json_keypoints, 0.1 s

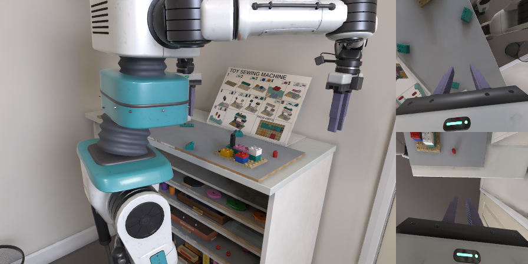R 576 -242 153, -1 0 -100, 99 17 -1, 26. L 311 259 98, 0 -1 -100, -100 9 0, 50. Base. Camera -243 -771 395, 50 81 -30, 86 -51 5
{"right": {"points": [577.1, -242.5, 273.2, 553.5, -245.9, 153.4, 599.3, -238.2, 153.1]}, "left": {"points": [310.9, 260.0, 218.4, 276.0, 261.8, 98.3, 346.1, 255.3, 98.5]}, "base": [0.0, 0.0, 0.000]}

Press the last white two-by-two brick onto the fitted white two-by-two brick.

{"right": {"points": [577.0, -242.4, 273.4, 553.5, -245.9, 153.5, 599.2, -238.2, 153.3]}, "left": {"points": [302.0, 307.7, 215.4, 266.0, 306.8, 95.7, 336.4, 307.7, 95.2]}}
